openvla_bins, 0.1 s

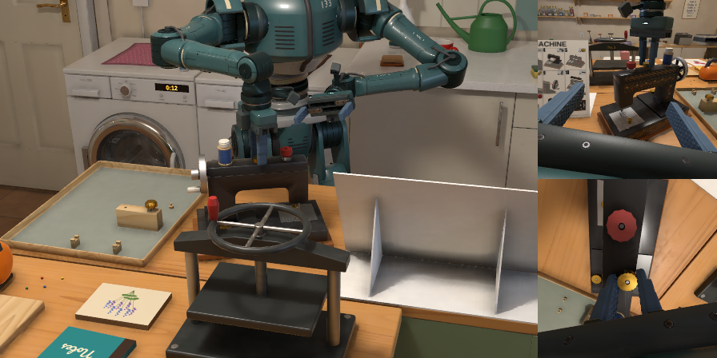R -23 -51 1727, 3 91 42, 43 37 -82, 25. L 127 -154 1909, -37 45 -81, -90 6 44, 110. Base. Camera 888, -3 -91 -42

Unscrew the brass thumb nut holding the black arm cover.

128 128 128 127 94 113 0 128 128 128 128 128 128 254 128 128 128
